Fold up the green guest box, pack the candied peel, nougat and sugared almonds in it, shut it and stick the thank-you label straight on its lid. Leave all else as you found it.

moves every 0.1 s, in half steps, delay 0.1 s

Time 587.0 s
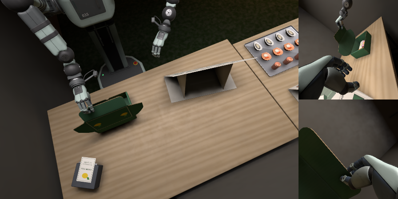C569 R427664305526574438528433431000t513531604i518541605m502541604r489542602e385585379 L500686395490597476540526588031t512482604i518439605m503439605r489439602e529638495

R493518511489500493500
R493520511491500496500
hold
Rt504531483i498480489m503492495
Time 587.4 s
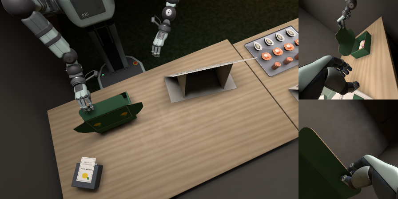C569 R426665308529566430525425439000t513531603i518541605m502541604r489542602e384589376 L499686395490597476540526588031t512482604i518439605m503439605r489439602e529638494

hold
hold
Rm498493497r501493497
hold
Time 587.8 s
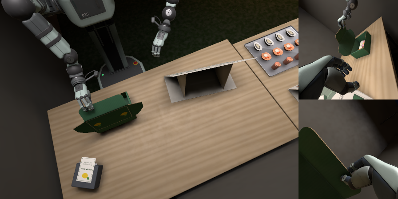C569 R426666308529565430525424440000t513532603i517541605m507542604r489542602e384589375 L499686395490597476540526588031t512482604i518439605m503439605r489439602e529638494

hold
R498512498t504530484m499492495r502492496
R499514496500502498500
R499516494497502497500
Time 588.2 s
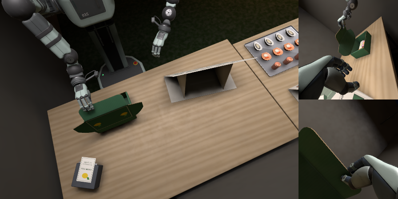C569 R426666308529565430525424440000t513532603i517541605m505542605r489542603e384589375 L500686395490597476540526588031t512482604i518439605m503439605r489439602e529638494

R500516492497502497500
R500516492496500499500
R500518492497500497500
R500518492497502497500
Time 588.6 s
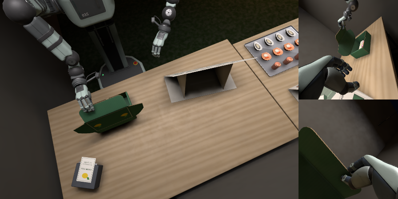C569 R426666307530562427523421443000t513532603i517541605m505542604r489542603e384592373 L500686395490597476540526588031t512482604i518439605m503439605r489439602e529638494

R499518494497502497500
R499520494497500497500
R499518494495500497500
R500518492495500497500
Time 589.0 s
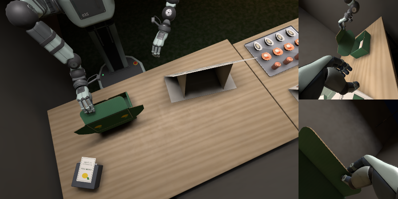C569 R427667305531558424521418447000t513532603i517541605m505542604r489542602e384596371 L500686395490597476540526588031t512482604i518439605m503439605r489439602e529638494

R499518494497502497500
R499516494498502498500
R499514496498500498500
R498512498500500500500
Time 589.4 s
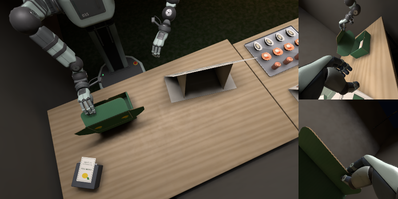C569 R427669304532553422520416450000t513532603i517541605m505542604r489542602e384599368 L500686395490597476540526588031t512482604i518439605m503439605r489439602e529638494

hold
hold
R496510501502500498500t505527486i498482490
R495512503500500498500t504525487i498483491m499493496
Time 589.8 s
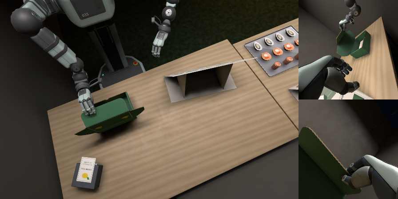C569 R427669304532552421520415452000t513532603i517541605m505542604r489542602e384600368 L500686395490597476540526588031t512482604i518439605m503439605r489439602e529638495

R495516505498502498500t504524488r501493496
R492516506497502497500t503523489i498485493m499494497
R492514508497500497500
R492516508496500499500t503523490i498486493r502494497
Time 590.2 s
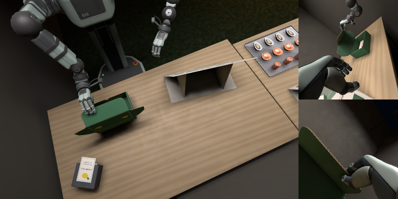C569 R427670305533549419518413454000t513531604i518541605m505542604r489541602e383602367 L500686395490597476540526588031t512482604i518439605m503439605r489439602e529638495

R492516506495500497500t503522490m499495497
R490516506495502497500
R493518505493502496500r501495498
R493520503491500496500m500496498r501496498
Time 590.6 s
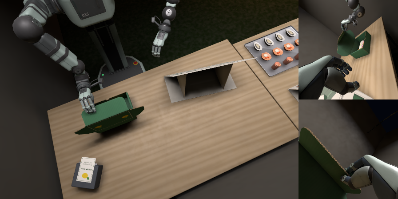C569 R426671307534545417517411458000t513531604i518541605m504541604r490541601e382606365 L500686395490597476540526588031t512482604i518439605m503439605r489439602e529638495

R494520501491500496500
R494520501491502496500
R494520501491502496500
R494522501491500496500
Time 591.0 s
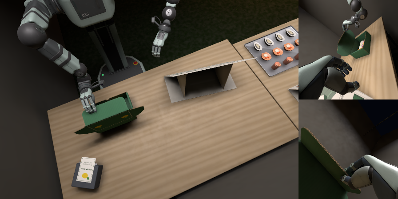C569 R426673308535536414514407466000t513531604i518541605m504541604r490541602e382612363 L500686395490597476540526588031t512482604i518439605m503439605r489439602e529638495

R494522499493500496500
R494520499493500496500
R494520499493500496500
R495522497495502497500
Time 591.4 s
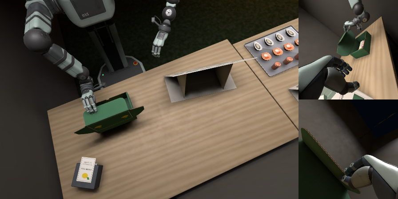C569 R426676308536528411511404474000t514531604i518541605m504542604r490541601e383618362 L500686395490597476540526588031t512482604i518439605m503439605r489439602e529638495

R497520497497502497500
R497516497498500498500
R497514497500500500500
hold
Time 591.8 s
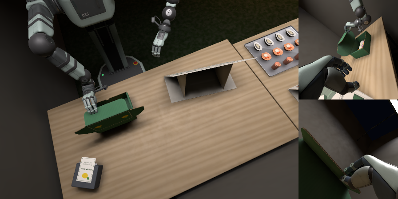C569 R426678308537522410508402480000t514531604i518541605m504542604r490541602e384623361 L500686395490597476540526588031t512482604i518439605m503439605r489439602e529638494

hold
hold
R494504501t501511496i499492497m500497499r500498499
R493498503508502502500t500499500i500499500m500499500r500499500
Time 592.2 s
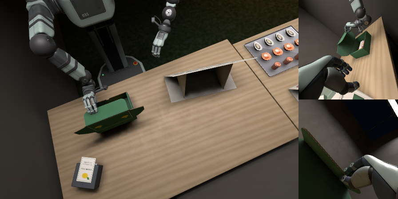C569 R426678308537521409508402481000t514531604i518542605m504543604r490541602e385623361 L500686395490597476540526588031t512482604i518439605m503439605r489439602e529638494

R493488503510502502500i500501500m500501500r500501500
R492482506510502502500
R490480510512502503500t500500499i500502500m500502500r500502500
R487482513514502503500i500505501m500502500
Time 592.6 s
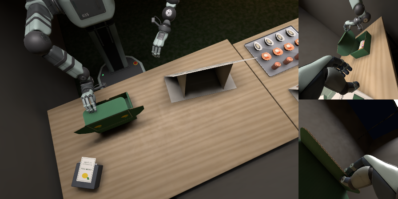C569 R425675309536525410509403477002t514529604i518542605m504543604r490542602e382619361 L500686395490597476540526588031t512482604i518439605m503439605r489439602e529638495

R485486519514502503500t500496500i500508500m500506500r500505500
R485488521515502506500t499491500i500516499m500510500r500508499
R484488523515500506500t499489501i500515497m500513501r500512500
R484490523516500504500t499488501i500515499m500513501r500515500
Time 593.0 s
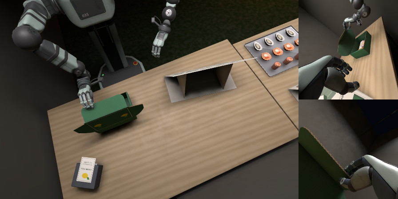C569 R422672313533537413512407465015t513523604i518551605m504551604r490549601e377612361 L500686395490597476540526588031t512482604i518439605m503439605r489439602e529638495

R484492523516500504500t500489501i500512501m500513501r500515501
R485492521516500504500t500488500i500511501m500512500r500515500
R485492519512500503500t500490500i500509501m500511500r500512500
R490494516510500502500t500494500i500506500
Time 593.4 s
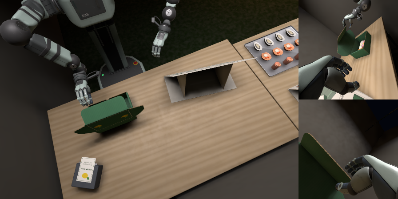C569 R419671318532547418515412455044t513510605i518567605m504566605r490567602e371606362 L500686395490597476540526588031t512482604i518439605m503439605r489439602e529638495

Rt500498500
R497498503
Rt500501500
hold
R496498501t500502500i500498500m500498500r500498500 L496498499i500499500m500499500
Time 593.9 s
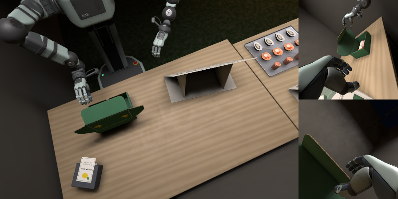C569 R419671319532550420515414452053t512507605i518571605m504572605r490572602e368604363 L500686395490597476540526588031t512482604i518439605m503439605r489439602e529638495

R492496500506500499500t500505500i500495500m500495500r500495500 L494498490501496504500
R486494499515500499500t500508500 L492498480502490511500
R482490500522502501500t500504500i500495500m500495500r500495500 L491498467502484517500
R478488499529502500500t500504500i500495500m500495500r500495500 L487498458501480521500
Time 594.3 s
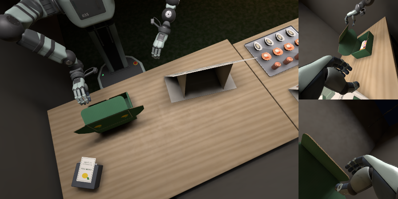C569 R418670319532554422515416448045t513511605i518568605m504568605r490568602e367601364 L499686393487596477536526590031t512482604i518438605m503438605r489439602e529636492

R476488499531502501500t500504500i500495500m500495500r500495500 L486498454501478523500
R476490499531502501500t500502500i500499500m500499500 L488498454501478523500
R474496496531502497500t501510498i500495499m500497499 L490496455501480523500
R474502490528500492500t500502500i500499500m500499500e555434554 L490496455501480523500
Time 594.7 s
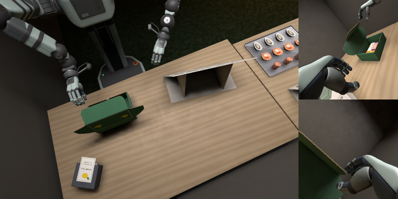C569 R413669319530570435515429431035t513515605i518563605m504563605r490563602e361591369 L496686383475594475517529594032t512482604i518438605m503438605r489439602e532630483

R471506483525498487500t500507499i500495500m500497500 L490496455501478525500
R468508476522498483500t499497500i500501500m500500501 L488498454501478525500
R467512474523496479500 L486496454501478523500
R467514474523496479500m500501500 L484496455503480521500
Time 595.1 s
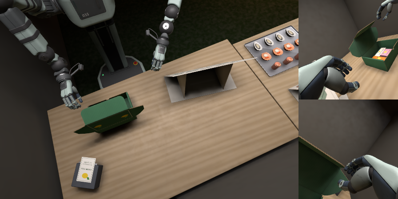C569 R408670316537578450510443419027t513520604i518559605m504561605r490562602e369582377 L494685373463588472497529596032t512482604i518438605m503438605r489439602e533626473

R469514474521496478500 L484496455503480523500
R469512474521496478500 L485496456501478523500
R469514474521496478500 L488496454501478523500
R469514474521496478500t500500501 L488496454501480523500
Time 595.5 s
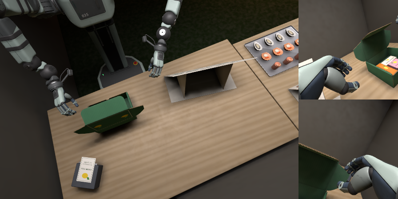C569 R401674309552578466504458409033t512517604i518561605m504562605r490562602e360585373 L491684361452581466475525594032t512482604i518438605m503438605r489439602e533623462

R469514474523496479500 L488498454501478523500
R469514472523496479500 L488498454501478523500
R469514472523498479500 L487498456503478523500
R469516474521498478500 L487496456501478523500
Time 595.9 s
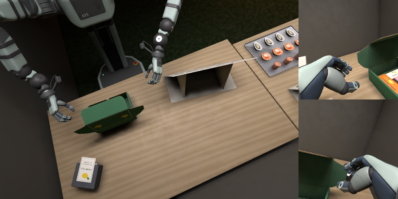C569 R395677304565574481501474404033t512517605i518561605m504562605r490562602e351591369 L488684351445572459457517589032t512482604i518438605m503438605r489439602e531623452

R469514474521496478500 L487498456501480523500
R469514474523496479500 L489498457501480523500
R471516475523496479500 L490498455503478523500
R473516473521498480500 L491502457503480521500
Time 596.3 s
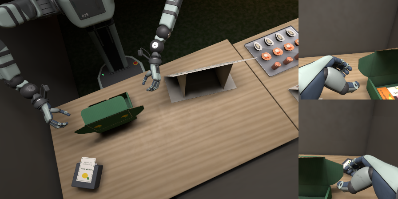C569 R389680298576565494501490400033t512517605i518561605m504562605r490562602e343599366 L486683341440563451442507581032t512482604i518438605m503438605r489439602e528624443

R482516469516498485500 L497502452501486515500
R496514464508500492500 L502506447500492508500
R514512458503500497500 L509508445e476518453
R526512457 L510510447
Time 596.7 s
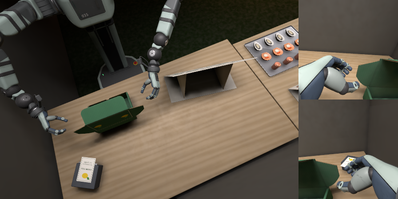C569 R387684291582557501502500400033t512517605i518561605m504562605r490562602e339609363 L485684329438558446434500576032t512482604i518438605m503438605r489439602e524625433

R529510463500500500500 L508508455
R524506475 L505506468
R513502489 L501502486
L500498498
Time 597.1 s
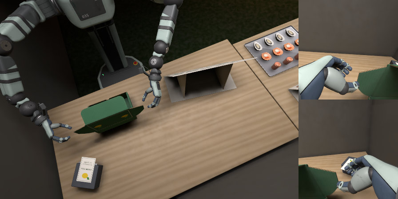C569 R392686283582557502502501400033t512517605i518561605m504562605r490562602e343617360 L487687320438558447434500576032t512482604i518438605m503438605r489439602e520628426

hold
hold
hold
hold
R502500502
